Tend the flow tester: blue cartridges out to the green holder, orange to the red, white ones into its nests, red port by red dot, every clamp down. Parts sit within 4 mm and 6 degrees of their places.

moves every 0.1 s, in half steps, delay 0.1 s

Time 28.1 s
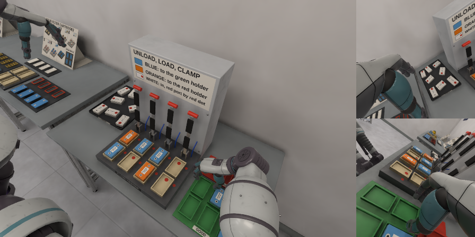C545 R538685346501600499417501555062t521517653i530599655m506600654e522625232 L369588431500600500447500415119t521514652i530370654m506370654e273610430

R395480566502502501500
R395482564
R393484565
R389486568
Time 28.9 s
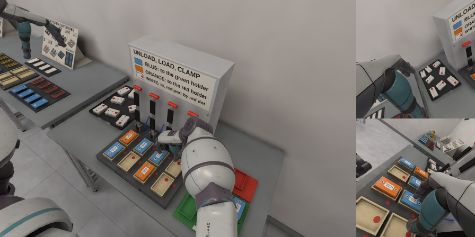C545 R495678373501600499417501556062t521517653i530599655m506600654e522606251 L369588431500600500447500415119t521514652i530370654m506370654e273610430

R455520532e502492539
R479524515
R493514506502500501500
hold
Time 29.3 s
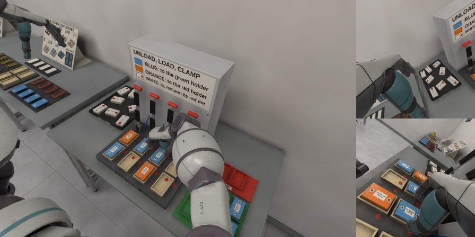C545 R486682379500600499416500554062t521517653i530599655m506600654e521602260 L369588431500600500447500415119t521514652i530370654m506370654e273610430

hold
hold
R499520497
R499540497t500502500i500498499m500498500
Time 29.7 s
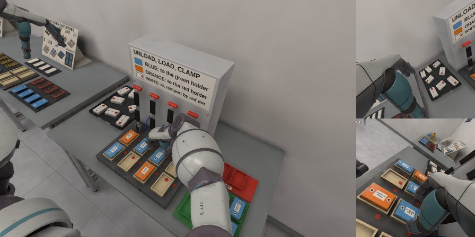C545 R486682379500600500416500554062t521517653i530599655m506600654e522602260 L369588431500600500447500415119t521514652i530370654m506370654e273610430

R501546498t500505500i500494499m500495500
R502534501t500508500i500492500m500492500
R500518500t500511500i500490500m500490500
Rt500501500i499500500m500499500
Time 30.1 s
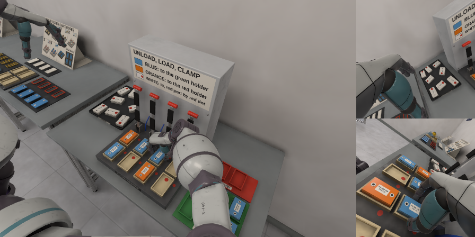C545 R486690379500600500416500554050t521523653i530593655m506593654e523605262 L369588431500600500447500415119t521514652i530370654m506370654e273610430

Rt500505499i500497499m500498499
R500500500t501512498i500493499m500497499
R500488500t501516497i500489498m500495499
R500470500
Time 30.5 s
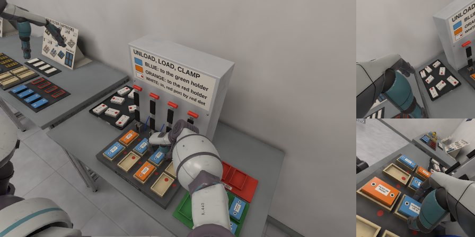C545 R486690379500600500416500554046t521525653i530591654m506592654e523605262 L369588431500600500447500415119t521514652i530370654m506370654e272610430

R500454500t501516497i500488498m500493498
R502450501
R502466501
hold
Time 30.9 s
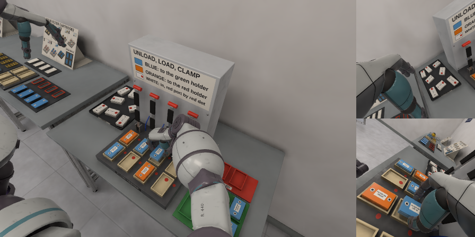C545 R486681379500600500416500554045t521526653i530590654m506591654e522603260 L369588431500600500447500415119t521514652i530370654m506370654e273610430

hold
hold
hold
R510490485
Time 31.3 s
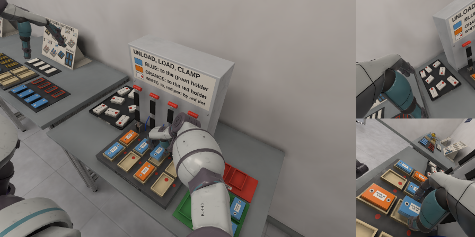C545 R486681379500600500416500554045t521526653i530590654m506591654e522603260 L369588431500600500447500415119t521514652i530370654m506370654e272610430

R527482465
R551486436e500528425
R569498413
R581506403
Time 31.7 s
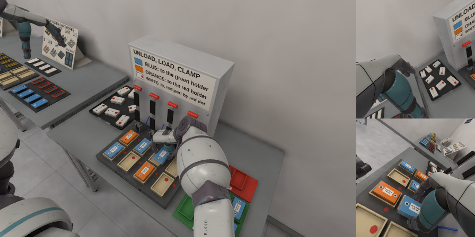C545 R493678371500600500416500554045t521526653i530590654m506591654e522606252 L369588431500600500447500415119t521514652i530370654m506370654e272610430

R586508403498502499500
R588510401
R587512399
R585514398
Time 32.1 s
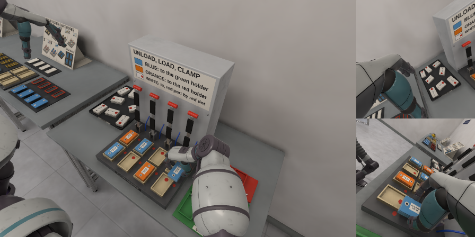C545 R510680351500600501417499555045t521526653i530590654m506591654e521621231 L369588431500600500447500415119t521514652i530370654m506370654e273610430

R584514400
R584514400
R584516400
R579522404
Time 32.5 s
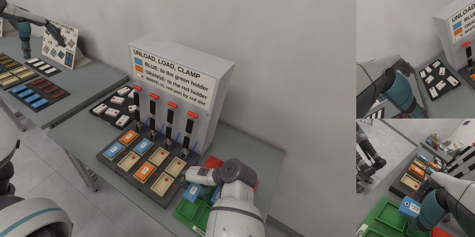C545 R528683330500600501417499555045t521526653i530590654m506591654e518643217 L369588431500600500447500415119t521514652i530370654m506370654e272610430

R569526411
R553532431
R535536454
R517534479
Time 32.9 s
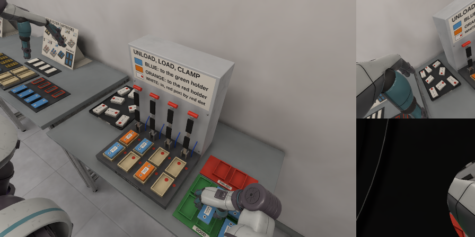C545 R540689314499600501417499555045t521526653i530590654m506591654e514661210 L369588431500600500447500415119t521514652i530370654m506370654e272610430

R505530493
R500518500
hold
Rt502517497i499489498m500494499
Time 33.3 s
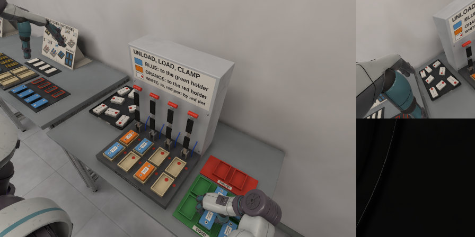C545 R542694313500600500416500555045t521526653i530590654m506591654e513665209 L369588431500600500447500415119t521514652i530370654m506370654e272610430

hold
hold
R498506499e496502494
R499514497t502513498i500492499m500496499e497506497
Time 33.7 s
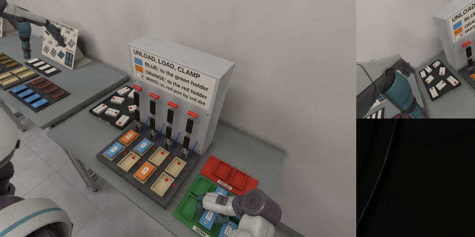C545 R542694313500600500416500555045t521525653i530590654m505591654e513664209 L369588431500600500447500415119t521514652i530370654m506370654e273610430

R499522497t500504500i500497500m500499500e494510493
R500522500t500499500i500501500m500501500e497506497
R500514500e497504497
Ri500501500m500501500e499502497
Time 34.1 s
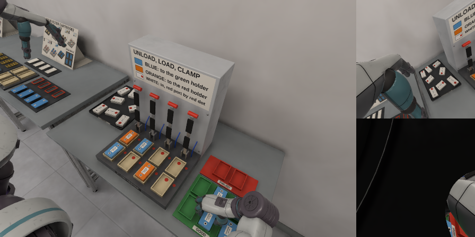C545 R541698312500600500417500555048t521524653i530592655m505592654e512666209 L369588431500600500447500415119t521514652i530370654m506370654e272610430

Rt500499500i500501500m500501500
Rt500497500i500503500m500503500
Rt500493500i500507500m500508500
Ri500506500m500506500
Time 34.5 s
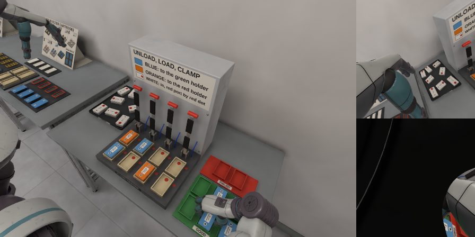C545 R541698312500600500417500555052t521522653i530594655m505594654e512666208 L369588431500600500447500415119t521514652i530370654m506370654e273610430

Rt500496500
hold
R500490500
R499474502
